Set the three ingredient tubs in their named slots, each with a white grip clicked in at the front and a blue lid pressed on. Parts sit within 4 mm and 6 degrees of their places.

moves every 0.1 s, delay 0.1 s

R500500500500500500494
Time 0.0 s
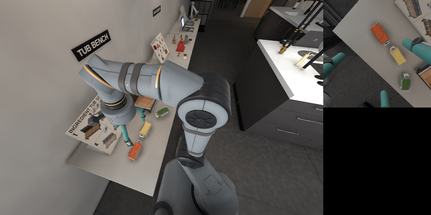C552 R464612304501600500404501527128e520539285

R499506500
R498515499500501500489
R496526499500502500500
R494535499500502500494
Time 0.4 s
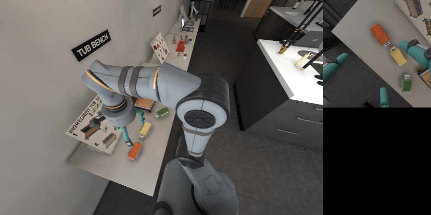C552 R464617304501600500404501528117e520539286

R494542498500502501500
R494546498500503501491
R494547498500503501500
R493547498500503501496
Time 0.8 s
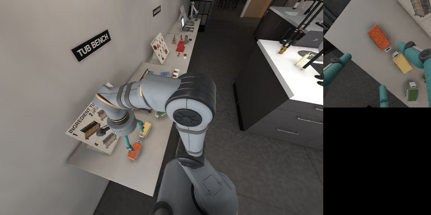C552 R461636303501600499405501532105e514540287

R493547498500503501500
R493547498501503501500
R494544499501502501500
R494539499500502502500
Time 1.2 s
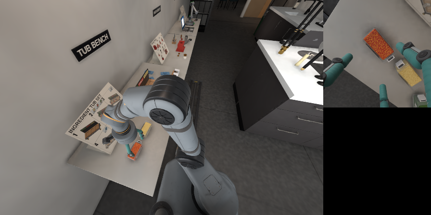C552 R459657302502600500407502536104e503543290

R496531499500502502500
R498521500
R499512500
hold
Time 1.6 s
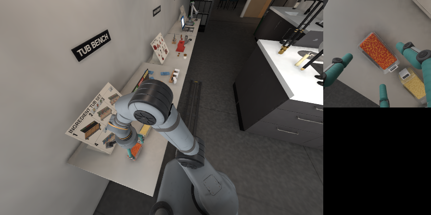C552 R457669302500600500408500538104e494548292

hold
R500501500
R501506499
R502512499
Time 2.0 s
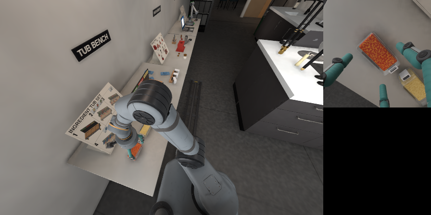C552 R457670302500600500408500538104e493549292

R503517499
R503520499
R502523500
R501523500
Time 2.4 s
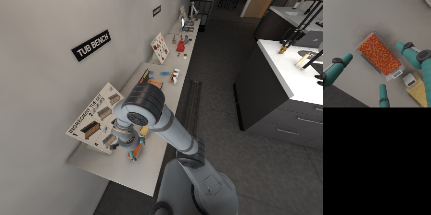C552 R458677302500600500408500538104e489552294

R500518500
R500511500500500500466
R500505500
R500502500
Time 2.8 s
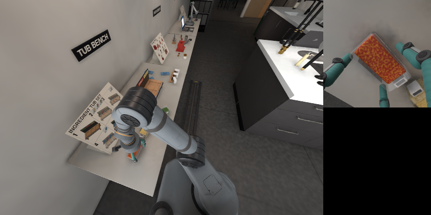C552 R458684302500600500408500538101e483556295

hold
hold
hold
hold
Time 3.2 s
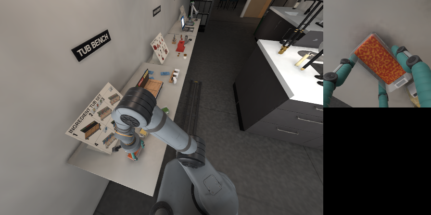C552 R458685302500600500408500538082e483557295

hold
R500494500
R500486501500502500500
R499476504500512501500
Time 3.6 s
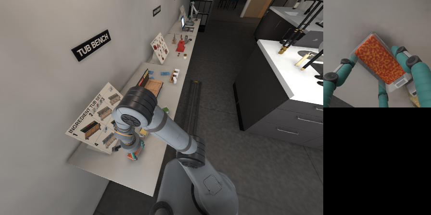C552 R459683302500600500408500538081e484556295

R498469510500522502500
R496468519500529502500
R494471527500531501500
R491475533500532501500
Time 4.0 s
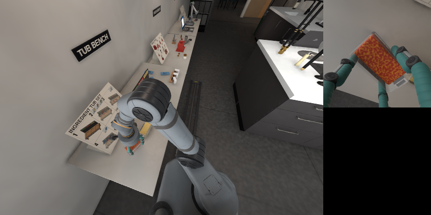C552 R457670308497600500427498568081e492550295

R490479536501532502500
R491483538502532502500
R491485539503532502500
R490487540502532501500
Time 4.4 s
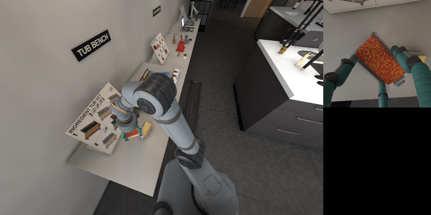C552 R453661323496600503468496595081e496549300

R490489540502531501500
R491491536503528501500
R493492531503524501500
R495493522502518501500
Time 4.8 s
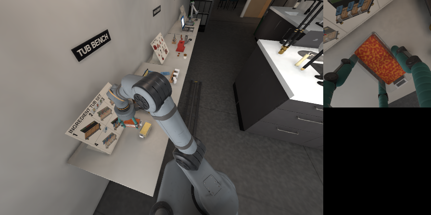C552 R449657340497600507513494599081e493552305

R496495515501512501500
R498498508501506500500
hold
R500499500501500500500
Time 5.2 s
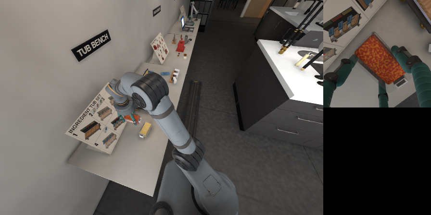C552 R447656345498600508528493596081e491554308

R500499499
hold
hold
B506500500
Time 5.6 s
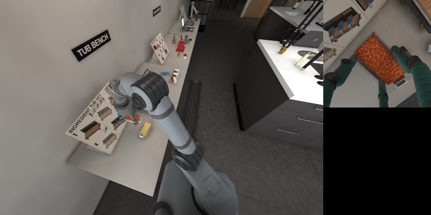C552 R447656345498600509528492596081e491554308

B515500500
B526500500
B537500500
B546500500
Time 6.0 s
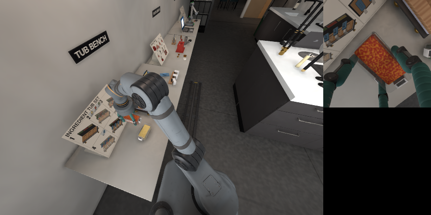C552 R447655345498600509528492596081e490554306

B553500500
B559500500
B563500500
B566500500
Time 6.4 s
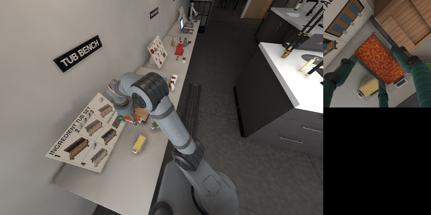C552 R447656345498600509528492596081e490554304

B567500500
B566500500
B562500500
B557500500
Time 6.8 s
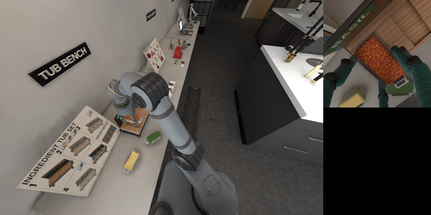C552 R447656345498600509528492596081e490554304

B551500500
B544499500
B535499500
B525501500
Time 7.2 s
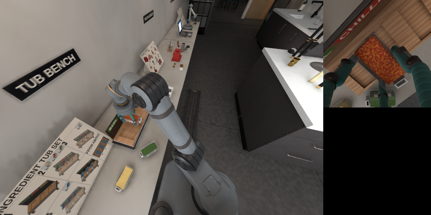C552 R447656345498600508528493596081e490554305

B514501500
hold
hold
hold
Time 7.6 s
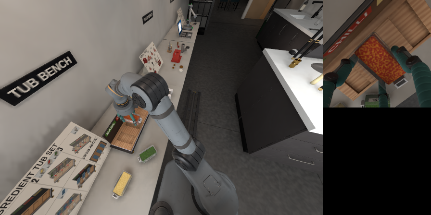C552 R447656345498600508528492596081e491554307

hold
hold
hold
hold
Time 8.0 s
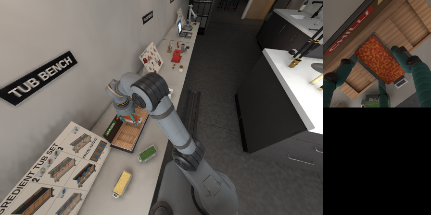C552 R447656345498600509528492596081e491554307

hold
hold
R500506500
R500513500
R500514500
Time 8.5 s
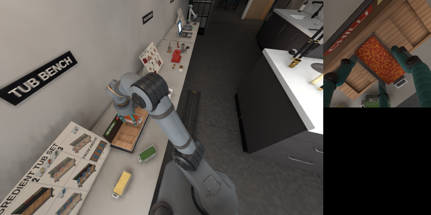C552 R447657345498600509528492596081e490554308

R500511500
R501506500
hold
R500499500
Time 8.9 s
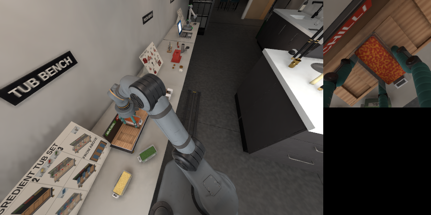C552 R447662345498600509528492596081e489556309

hold
hold
R499501498
R499503497
R499503498
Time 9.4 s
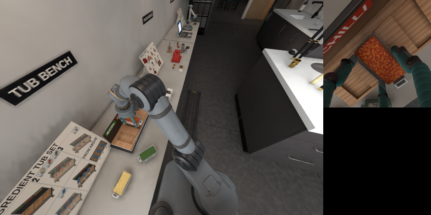C552 R447662345498600509528492596081e489556309

R499503500
R500504500
R501505500
R501503498
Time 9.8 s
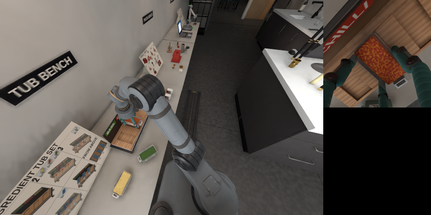C552 R447664345498600509528492596081e488556309

R502501496
R501502497499500500500
R500504499497500499500
R499506501494501499500
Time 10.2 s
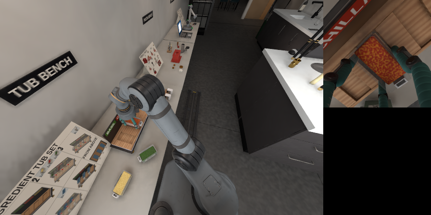C552 R447665344498600508527493596081e488556309

R499507502492501499500
R499504501495500499500
R499501500
hold
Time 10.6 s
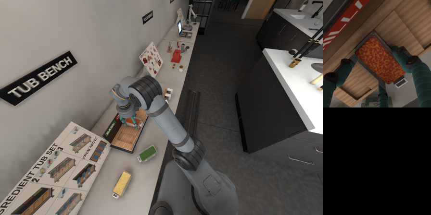C552 R447667345500600500528500596081e486561314

hold
R500500500499500500512
R500499501499500500516
hold
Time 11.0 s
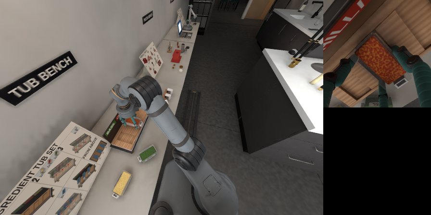C552 R447667345501600500527500596086e486561314

R500498501
R500493500
R500487500
R500479499
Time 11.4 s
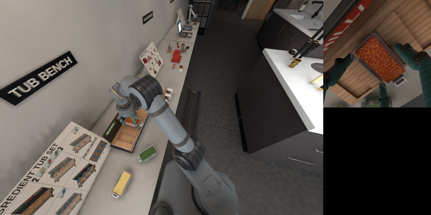C552 R447665345500600499528500596097e486561314

R502474498
R512477493500494500500
R523485485500488500503
R528492476500485500500
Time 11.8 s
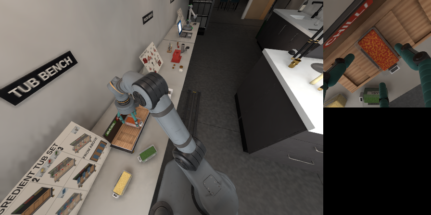C552 R451655343500600500521500598097e491556311

R528498470500484500503
R524503466500484499500
R522507465500484499500
R520510464499484499500
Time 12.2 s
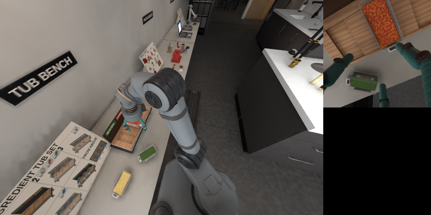C552 R462655330500600501497499600102e501547303

R519512464499484499500
R518513464499484499500
R517514463499484499503
R517515464499484500500
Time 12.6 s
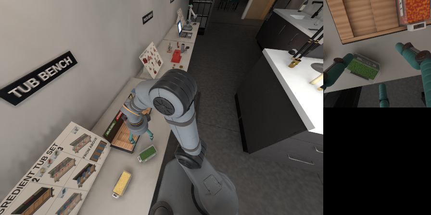C552 R470660314500600501473499596102e506543295

R516515465499484500500
R515514469499485500500
R512513473499488499500e498501495
R508512481499491499500e498504500
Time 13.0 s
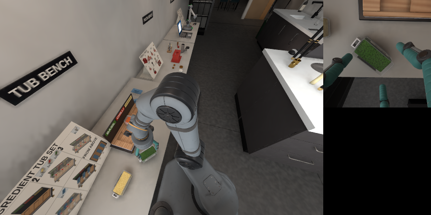C552 R477667300500600501451499587105e507542290

R506510489499494500500e498505503
R503506496e499503503
hold
R499500500
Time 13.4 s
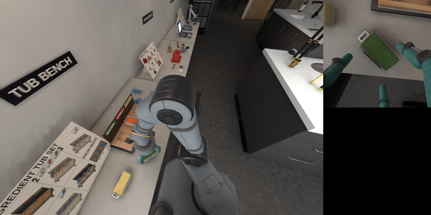C552 R479670295500600500445500583105e506543290

hold
R500500500500500500497
R500504500
R500509500
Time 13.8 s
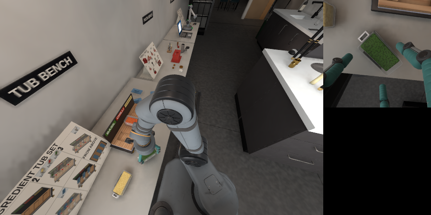C552 R479670296500600500445500583102e506543290

R500513500e490509505
R500516500500499500500e490511506
R500519500e487513505
R500521500e485516505
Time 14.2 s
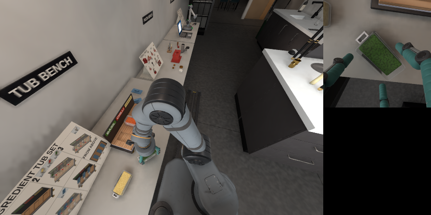C552 R479677296500600500444500583102e501547291

R499518500e489514504
R500511500499500500469e494509504
R501505500e499506503
R500502500e502501501
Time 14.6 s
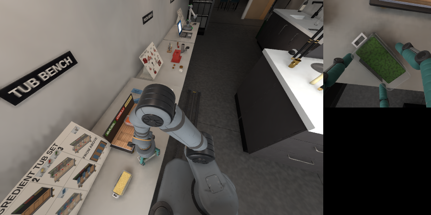C552 R479684296501600500444501583099e496552293

Re502500500
hold
hold
hold
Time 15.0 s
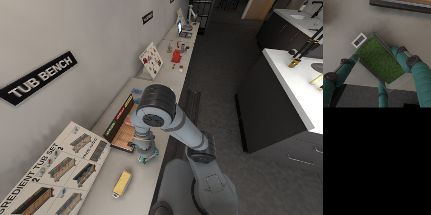C552 R479684296500600499444501583082e497553294

hold
hold
R500494500
R500487501500498500500e517494499
R498482503500489500500e523494500
